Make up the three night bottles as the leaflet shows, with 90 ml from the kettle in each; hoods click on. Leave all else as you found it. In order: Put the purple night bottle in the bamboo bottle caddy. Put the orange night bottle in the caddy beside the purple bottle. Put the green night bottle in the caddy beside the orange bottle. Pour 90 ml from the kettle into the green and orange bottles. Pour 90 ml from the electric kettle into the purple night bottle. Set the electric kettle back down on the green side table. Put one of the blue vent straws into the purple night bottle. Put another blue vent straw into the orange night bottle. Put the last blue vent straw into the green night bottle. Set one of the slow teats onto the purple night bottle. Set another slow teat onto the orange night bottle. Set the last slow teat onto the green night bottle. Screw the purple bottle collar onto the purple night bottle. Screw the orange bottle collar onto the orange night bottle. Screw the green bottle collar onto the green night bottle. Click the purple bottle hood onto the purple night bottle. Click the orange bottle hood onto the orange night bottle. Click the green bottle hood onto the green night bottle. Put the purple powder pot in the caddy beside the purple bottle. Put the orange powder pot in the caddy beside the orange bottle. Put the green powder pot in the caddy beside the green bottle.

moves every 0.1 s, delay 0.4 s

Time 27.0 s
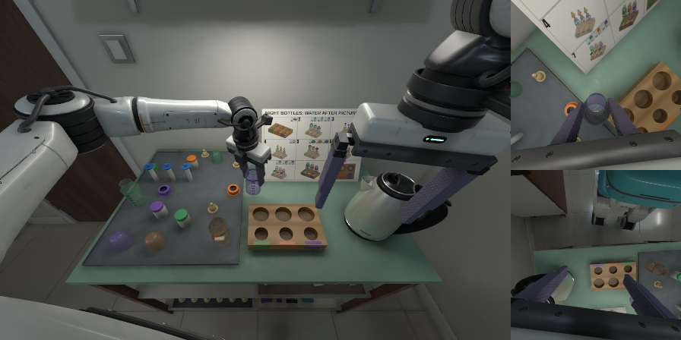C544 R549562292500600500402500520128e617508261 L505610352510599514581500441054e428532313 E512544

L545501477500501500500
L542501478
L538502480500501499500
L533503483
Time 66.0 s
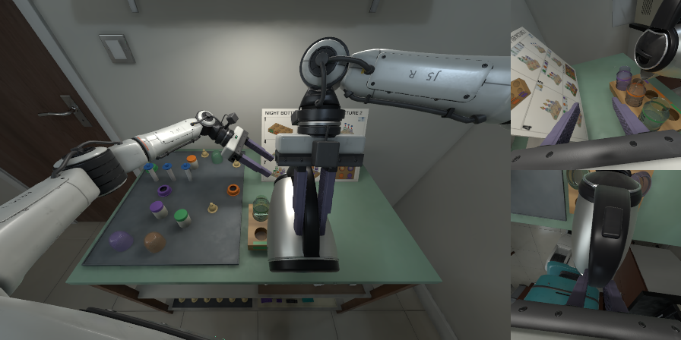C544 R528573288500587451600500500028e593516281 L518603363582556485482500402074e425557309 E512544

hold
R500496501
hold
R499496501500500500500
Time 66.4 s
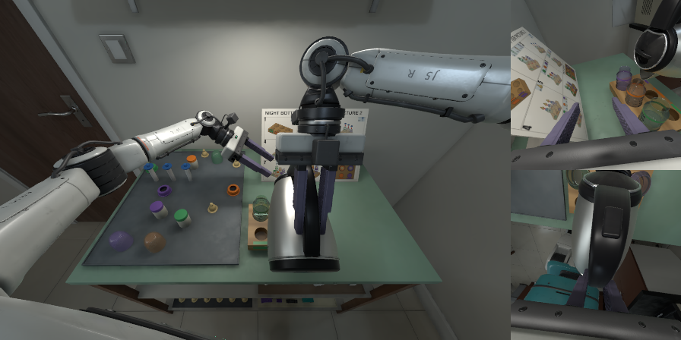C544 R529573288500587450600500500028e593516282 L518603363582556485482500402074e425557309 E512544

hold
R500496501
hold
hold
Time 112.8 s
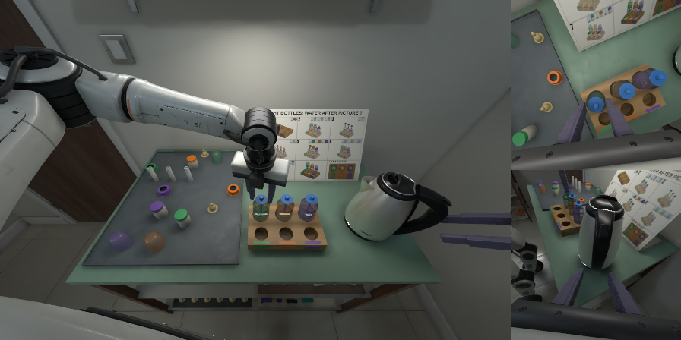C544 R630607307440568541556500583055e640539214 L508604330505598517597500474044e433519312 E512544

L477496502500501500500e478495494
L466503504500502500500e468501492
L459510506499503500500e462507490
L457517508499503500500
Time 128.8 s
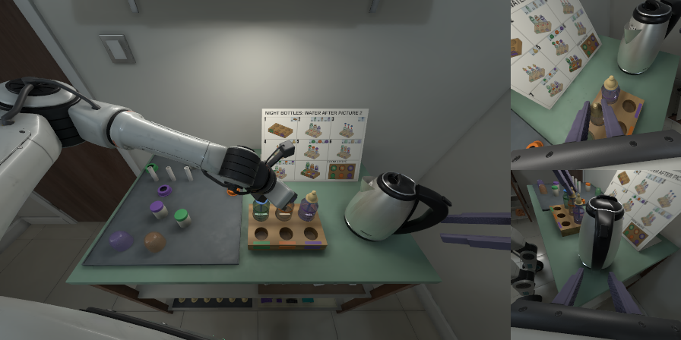C544 R630607307440568541556500583055e640539214 L530602331549579538561500421025e425528312 E512544

L496486497
L492475496e490482495
L487477499e485481493
L482484504
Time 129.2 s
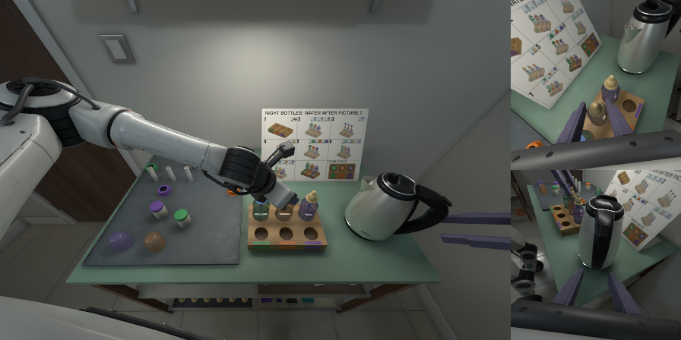C544 R630607307440568541556500583055e640539214 L530602331549579538561500421044e425528312 E512544

L472492513500498500500
L463496521500497499500
L459501526500495499500
L457505530501494499500e468504482
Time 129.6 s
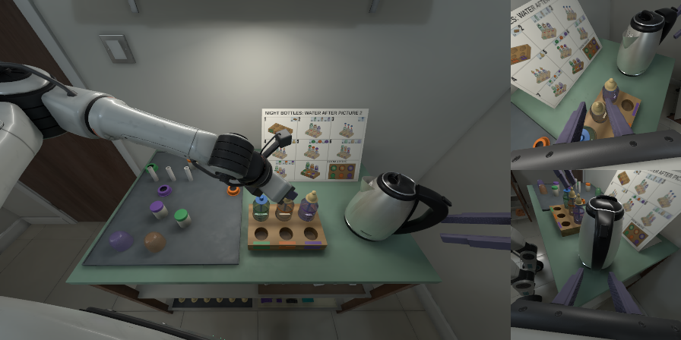C544 R630607307440568541556500583055e640539214 L527595330549579538561500421044e421522310 E512544

L458507533501493499500
L459507534501492499500
L460510535501491499500
L461510536501491500500e484505488
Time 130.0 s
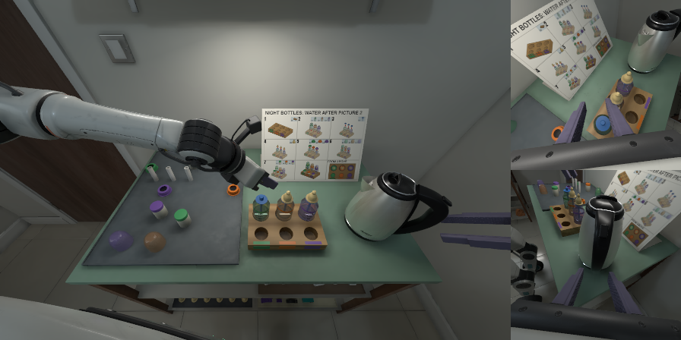C544 R630606307440568541556500583055e640539214 L511592338548578541565500424044e406523304 E512544

L462511537501492500500e489504491
L463510538502492499500e490506492
L462512538502492499500e494507495
L463511538502492499500e495506496
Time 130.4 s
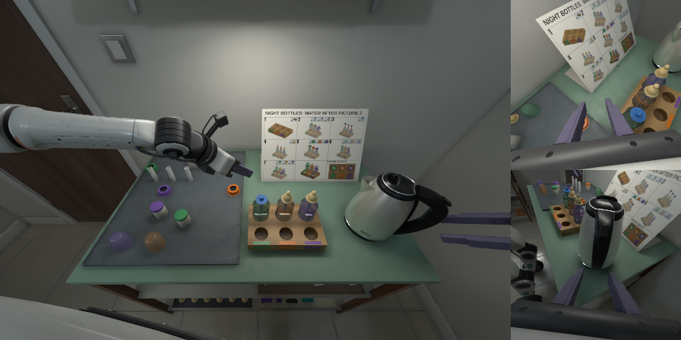C544 R630607307440568541556500583055e640539214 L493596353544576547573500432044e394526296 E512544

L464512538501491499500e498506499
L464512539502491499500e503505503
L465514539502492500500
L466513539502492500500
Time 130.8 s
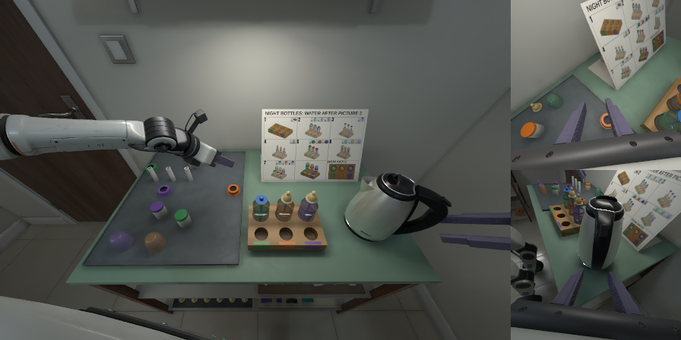C544 R630607307440568541556500583055e640539214 L476601370539575554581500442044e390529293 E512544

L467514539502492499500
L467516539502492499500
L471517538502492500500
L476518537501493500500
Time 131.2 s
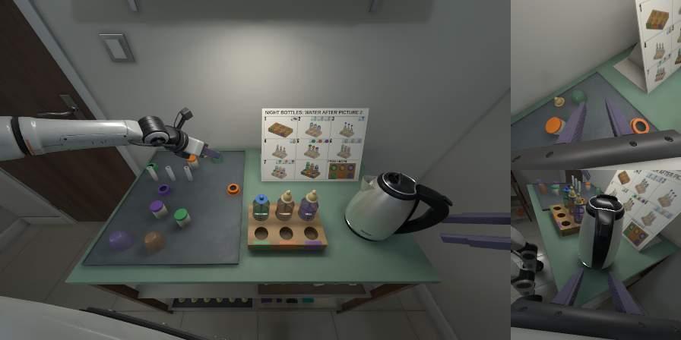C544 R630606307440568541556500583055e640539214 L459606387533573560588500452044e391530294 E512544

L484518534501496500500
L490517528501498500500
L496510516
hold
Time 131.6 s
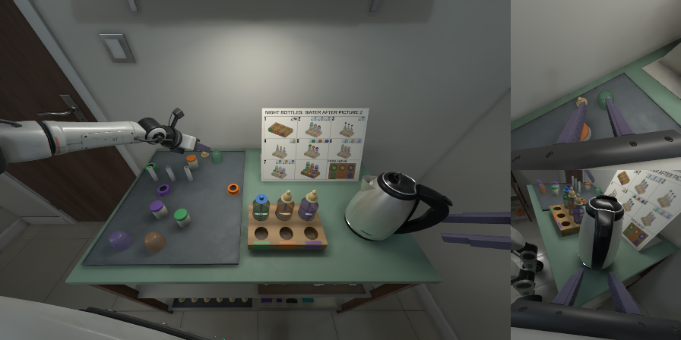C544 R630606307440568541556500583055e640539214 L445613404526571565593500463044e396536299 E512544

L501500500
hold
L501500500500499500500
hold
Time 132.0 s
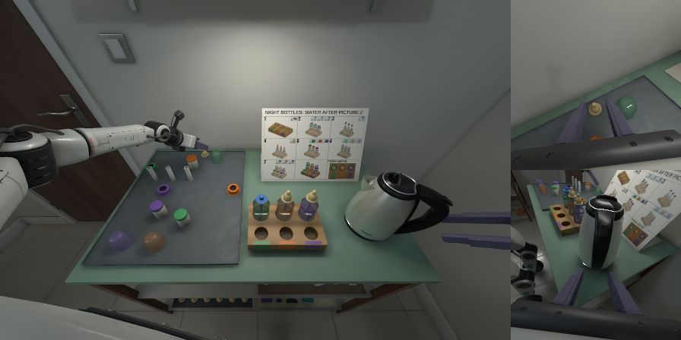C544 R630606307440568541556500583055e640539214 L440619416524571566594500467044e405544304 E512544

L500504503
L498513507
L498518509
L500519508
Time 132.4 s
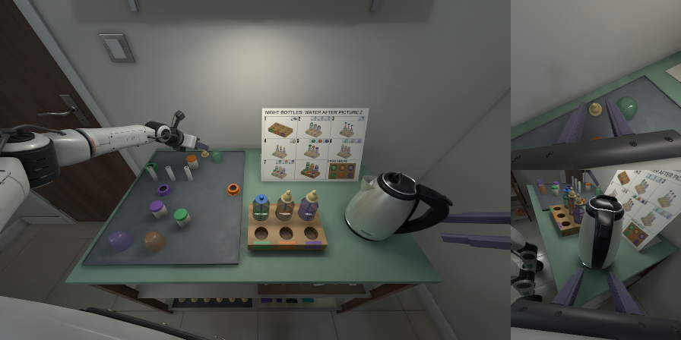C544 R630606307440568541556500583055e640539214 L440620416523571567595500468044e405544304 E512544

L501517507
L502515506
L501511504
hold
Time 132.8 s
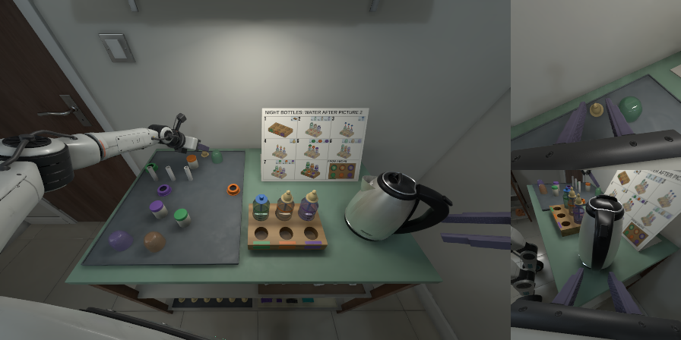C544 R630606307440568541556500583055e640539214 L439624419523571567595500468044e409548305 E512544

hold
hold
hold
L500500500500500500479
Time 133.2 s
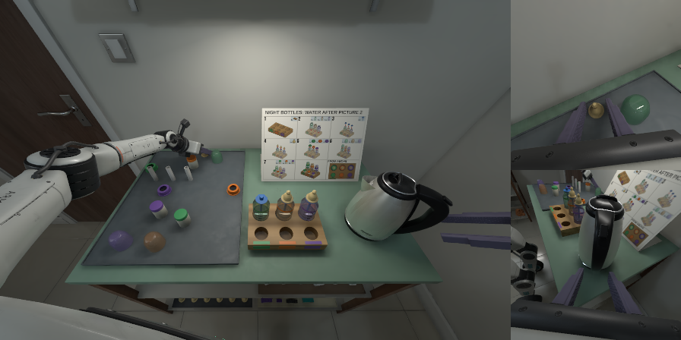C544 R630606307440568541556500583055e640539214 L440631421523571567595500468044e415555307 E512544

hold
hold
hold
hold
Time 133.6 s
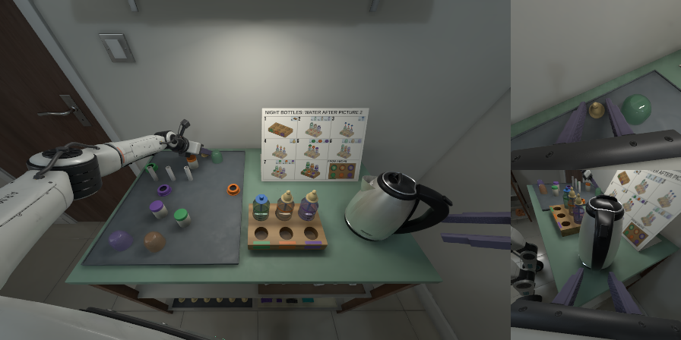C544 R630606307440568541556500583055e640539214 L440631421523571567595500468044e416555307 E512544

hold
hold
hold
L501493500
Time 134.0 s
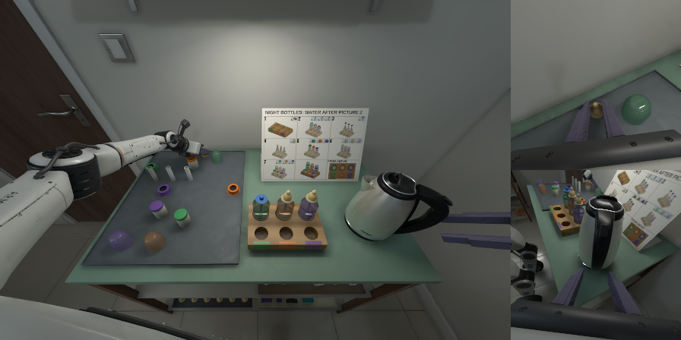C544 R630606307440568541556500583055e640539214 L440631421523571567595500468025e416555307 E512544

L501479499
L502470494500501500500
L505469486
L511471478500503500500
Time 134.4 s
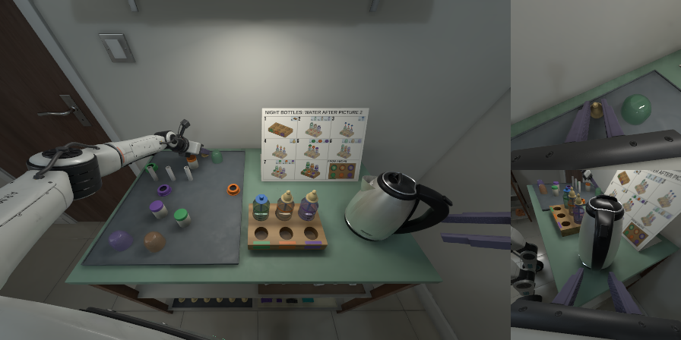C544 R630606307440568541556500583055e640539214 L440631421523571567595500468025e416555307 E512544

L517473469500506500500e473468487
L522476462500508500500
L526479459499510500500
L529483458499512500500
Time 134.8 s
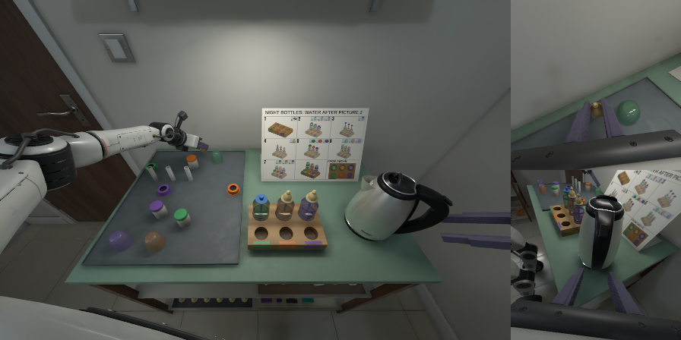C544 R630606307440568541556500583055e640539214 L441621419523571567594500467025e408545305 E512544

L532484459499512500500
L534486459500512499500
L535488459500513499500e490493490
L535490460499513500500
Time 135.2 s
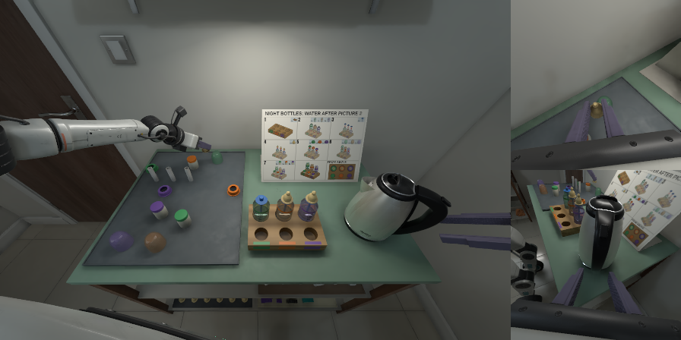C544 R630607307440568541556500583055e640539215 L450610403530571564590501457025e396534298 E512544

L536491460499512500500
L536491460500512500500
L535492460500512500500
L535493459499512500500e500495500
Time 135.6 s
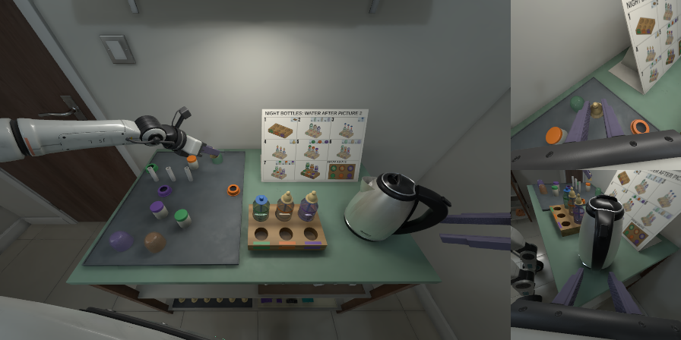C544 R630607307440568541556500583055e640539215 L465603384542570558581500441025e390530292 E512544

L535493459499513500500e502494502
L535494459500513500500e506495505
L534495459500512499500
L533496460499511499500
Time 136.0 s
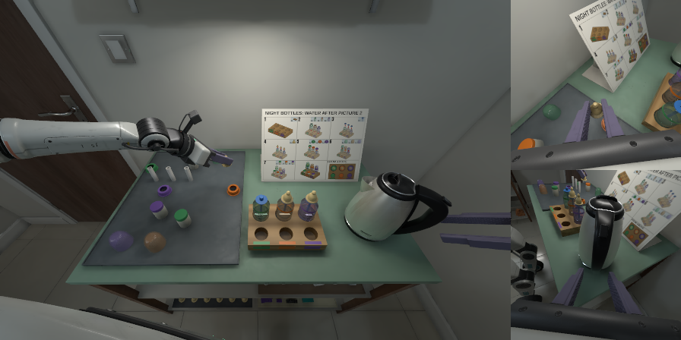C544 R630607307440568541556500583055e640539214 L480599367551571549569501427025e388529291 E512544

L531497461499510500500
L527499465500508500500
L524500470500506500500e512499510
L517501479e509499508
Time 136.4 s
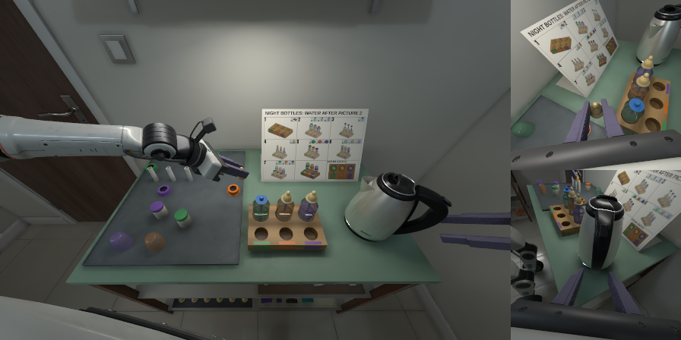C544 R630607307440568541556500583055e640539214 L496596348559571539554501416025e390527293 E512544

L507501491e503500503
hold
hold
L500500501
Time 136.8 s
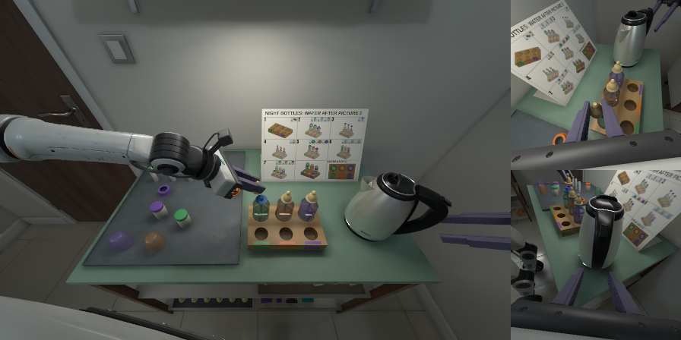C544 R630607307440568541556500583055e640539214 L508595333564571531543500410025e395527297 E512544

L500503501
L500508500
L500512499
L500513500
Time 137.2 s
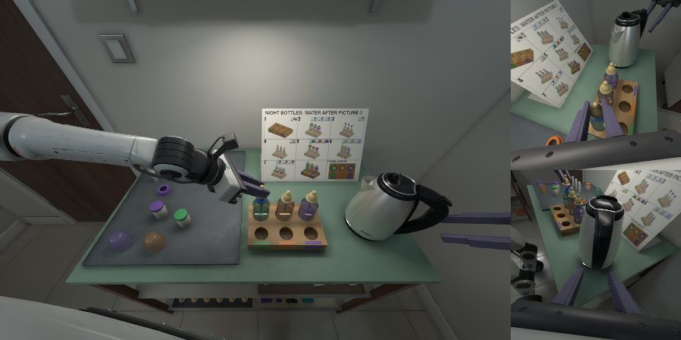C544 R630606307440568541556500583055e640539214 L510595330564571530543500410025e396527298 E512544

L500511500
L500507500
L500503500
L500501500
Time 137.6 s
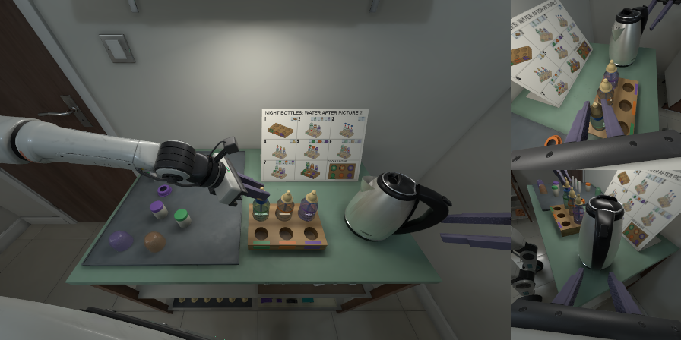C544 R630606307440568541556500583055e640539214 L510598330564571530543500410025e396529298 E512544

hold
hold
R500500500500499500508 L500501500500500500539
hold
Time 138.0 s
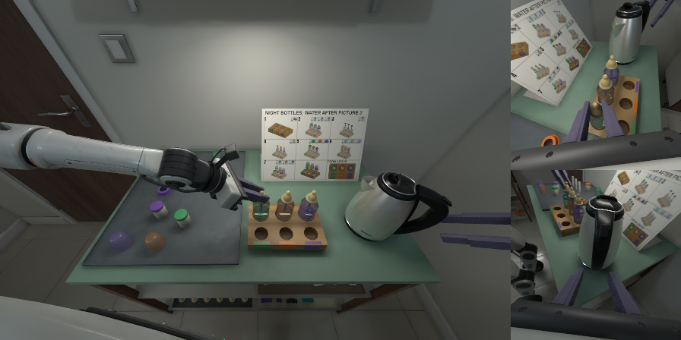C544 R630606307440568541556500583055e640539214 L510602330564571530543500409025e396531299 E512544

hold
hold
hold
hold
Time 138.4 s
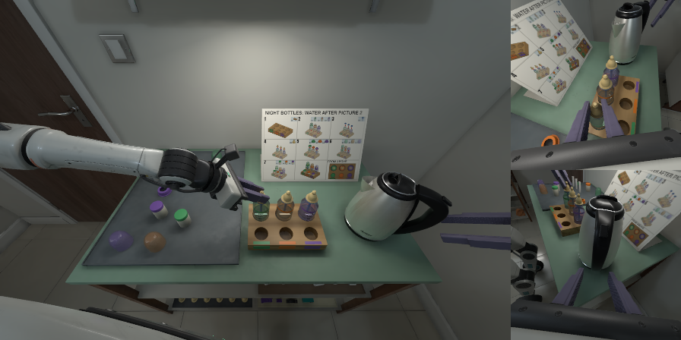C544 R630606307439568541556500583055e640539215 L510602330564571530543500409025e396531299 E512544

R502500493500501501500 L498493499
R505500480 L494482497
R503499471500502500500 L489479497e488485489
R496500471501503501500 L484485500
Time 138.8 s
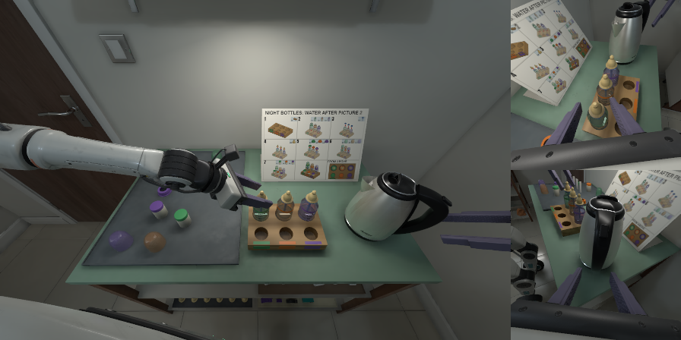C544 R630606307439568541555500583063e640539215 L510602330564571530543500410064e396532299 E512544

R487501475501504502500 L475495506499496502500
R478502480501506502500 L463503512498491504500
R470502485502508502500 L453508517496486506500
R461503490503511503500 L449511519494480508500e488498485
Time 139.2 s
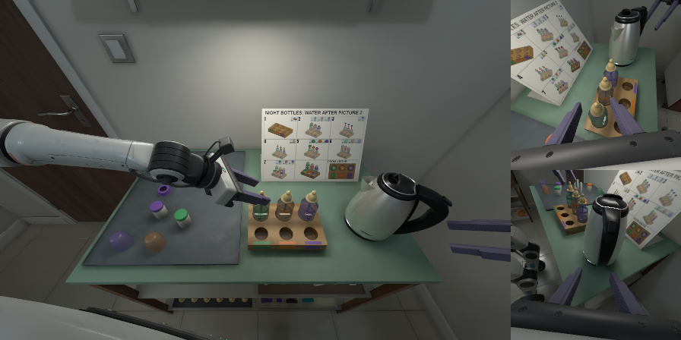C544 R631606300440568542557500582063e639538207 L507596330564571530543500410064e393528296 E512544

R455504497503512504500 L448513519492475510500
R452504503503513504500 L448514519491473510500
R451505508504513504500 L448516519490473509500
R451505511504513503500 L449517518489473508500e502496502
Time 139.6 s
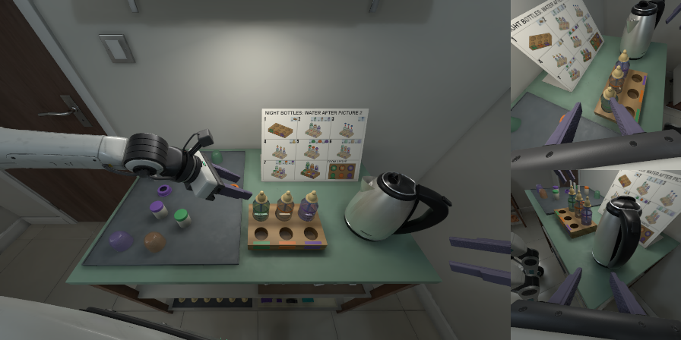C544 R622607291442565549565500576063e637535192 L492596334556575535554500416064e385528287 E512544

R454506514504513503500 L452515516488474507500
R459505515504512502500 L456514514489476506500
R462504517504511502500 L458514513489477504500
R459505520505512502500 L456515514488476503500
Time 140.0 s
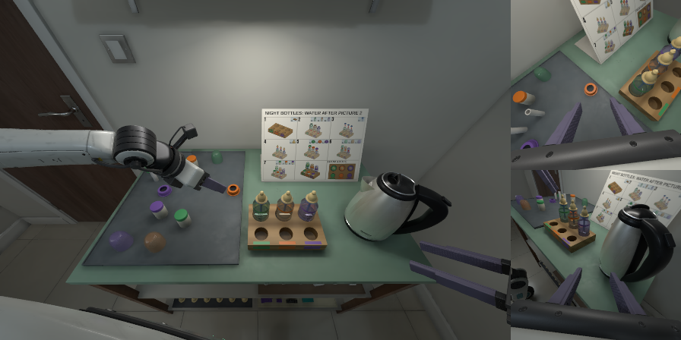C544 R601609291450559563579500562063e634532184 L469603342529586541582499443064e382528284 E512544

R458508523505513502500 L454516515487475502500
R460509525505514502500 L454517515487474501500e507500508
R462510526505514501500e494554558 L455517514487474500500
R465510526504513501500 L457515513488475498500
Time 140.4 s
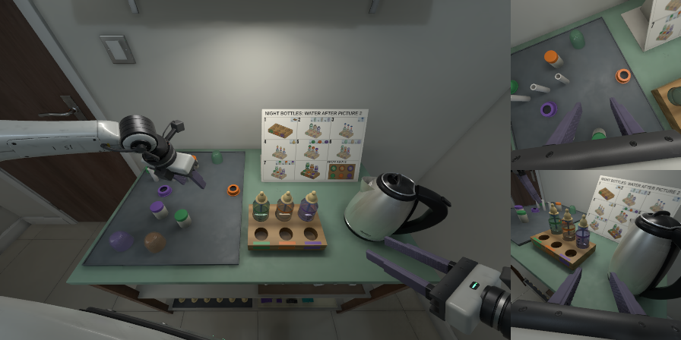C544 R581612298461553575589500546063e637533193 L448610349508595531598499478064e384527285 E512544

R467510525504511501500 L461515512490478498500
R471509523503507500500 L466514512494485498500
R477508518502504500500 L473512510497492499500
R487504509501502500500 L485506505
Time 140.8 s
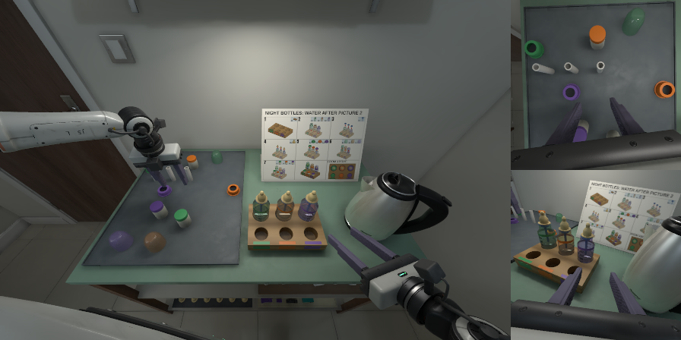C544 R565615307474547584596500530063e638552217 L430616354498599514599500513064e387528289 E512544

R496501502 L496501502
hold
hold
L499508500
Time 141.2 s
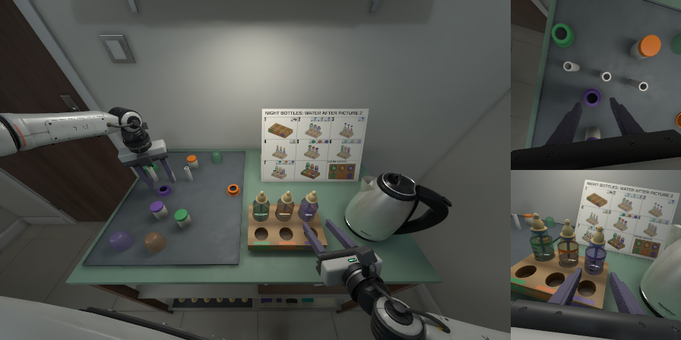C544 R550620318486542590599500515063e628571235 L413623360500600500591500542064e389532292 E512544

L499516500
L500518500
L500515500
L499513499
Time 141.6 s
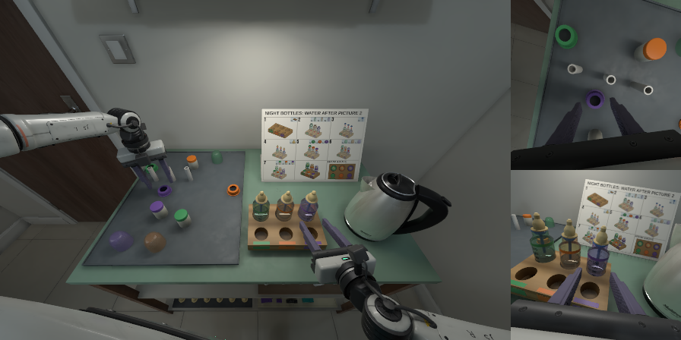C544 R549620318487542590599500515063e627572236 L411623360500600500591500542064e390532293 E512544

L499511499
L500506500
hold
L500500500
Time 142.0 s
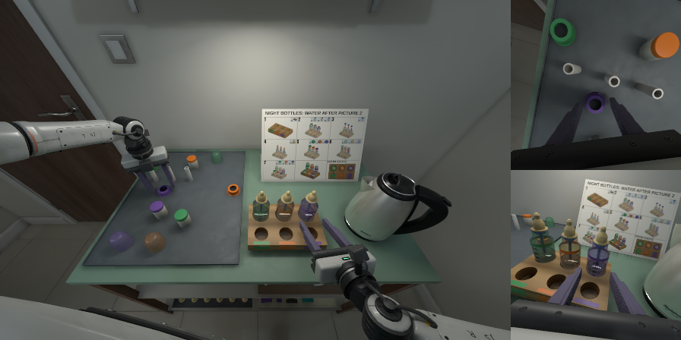C544 R549620318487542590599500515063e627572236 L411630360500600500591500542064e391534294 E512544

hold
L500500500500500500478
hold
hold
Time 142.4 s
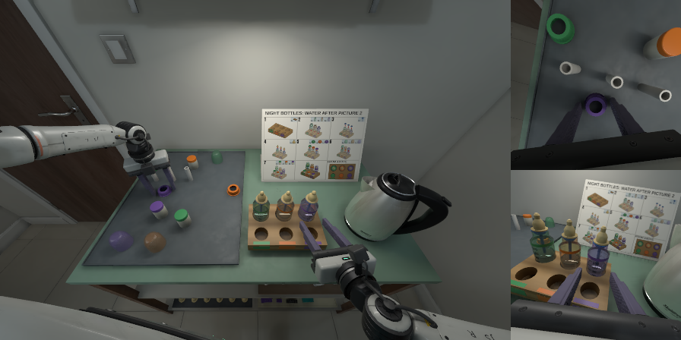C544 R549620318487542590599500515063e627572236 L411634360500600500591500542064e391536294 E512544

hold
hold
hold
hold
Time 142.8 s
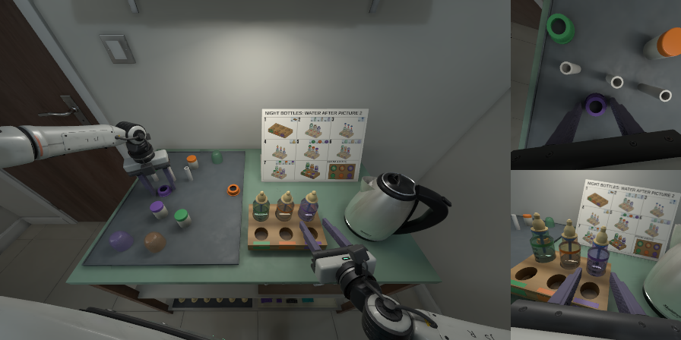C544 R549620318487542590599500515063e627572236 L411633360500600500591500542064e391536294 E512544

hold
R500500501 L500498500
R499500506 L501487500
R498500512 L505475499
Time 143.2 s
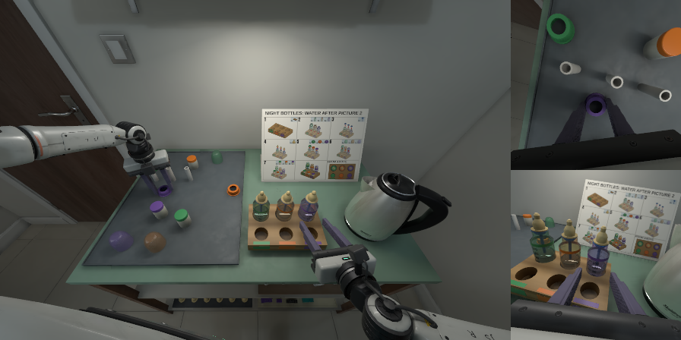C544 R549620318487542590599500515063e627572236 L411633360500600500591500542045e391536294 E512544

R498500514 L515470496
R498500513 L525471494499499500500
R499500513 L535472492499498500500e505486504
R498499514 L543473491499497500500e507484504
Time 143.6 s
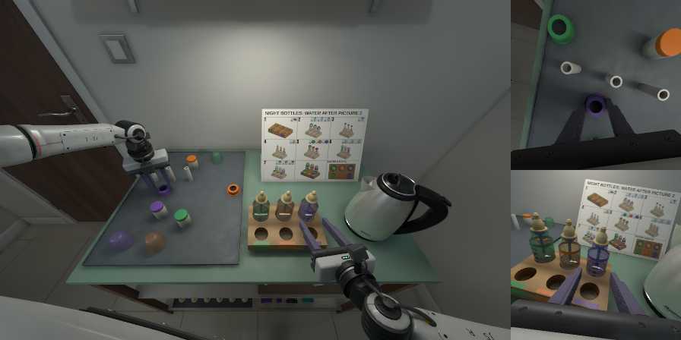C544 R549620320487542590599500515063e626572236 L411631360500600500591500542045e391535294 E512544

R498500514 L546475489500496500500e510485507
R498500513 L547477489500495500500
R499499511 L547478489499494499500
R499500509 L548480489499494499500
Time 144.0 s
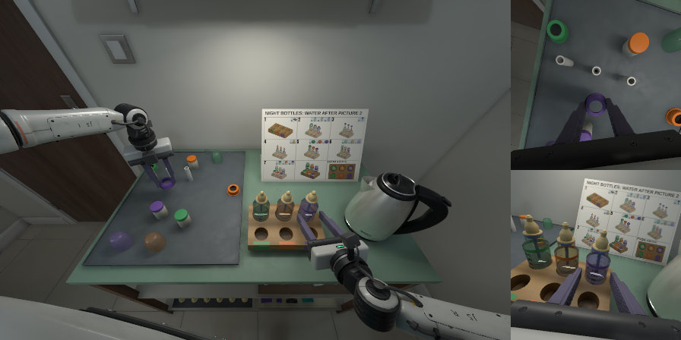C544 R548620326487542590599500515063e625572240 L422618358500600500590500543045e390529293 E512544

R499500505 L549481489500495500500
L549482489500495500500
L549483489500494499500
R500500500 L550484489500494499500e529487513
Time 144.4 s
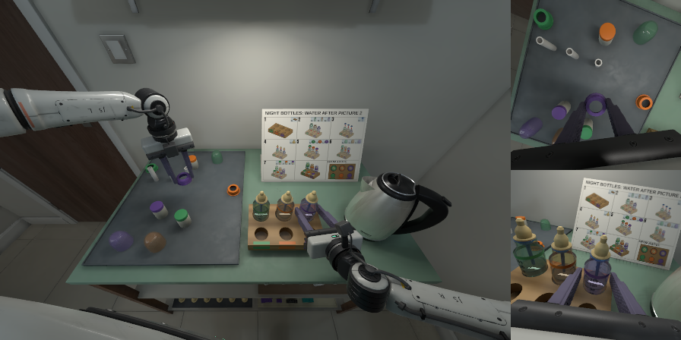C544 R547620332487542590599500515063e623572244 L443607353500600500587500550045e396523297 E512544

L550486489499494500500e534486513
L550487489499494500500
L551488488500495500500
L551489488500495499500
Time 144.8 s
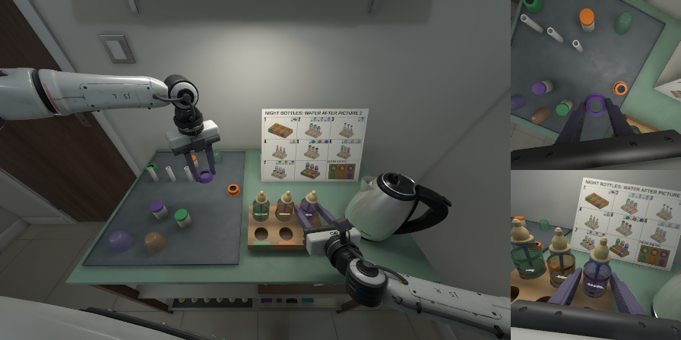C544 R546620333487542590599500515063e623572244 L462600349500600500583500556045e406519303 E512544

L551491489500494499500
L551493489500494499500
L552496489501494500500
L552497488501495500500
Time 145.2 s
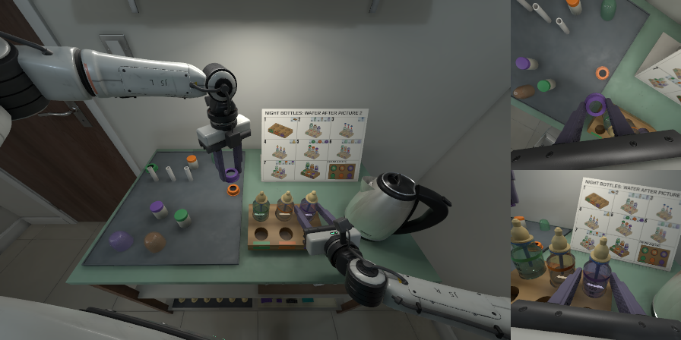C544 R547620333487542590599500515063e623572244 L487593343499600500577501564045e422513309 E512544

L552498488500495499500
L551501489500494499500
L549503489500495499500
L546504489501496499500
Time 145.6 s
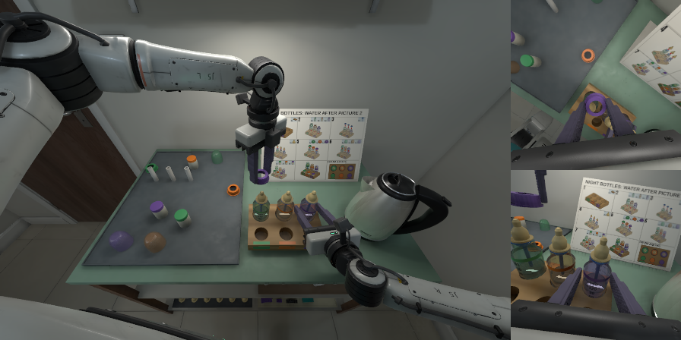C544 R547620333487542590599500515063e623572244 L507590339500600500571501570045e442512311 E512544

L540505491501497499500
L533506493
L519504496
hold
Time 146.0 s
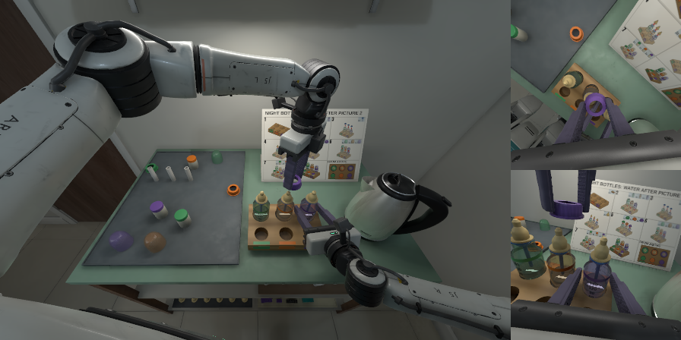C544 R547620333487542590599500515063e623572244 L533590333499600499564501577045e463514310 E512544

hold
hold
hold
hold
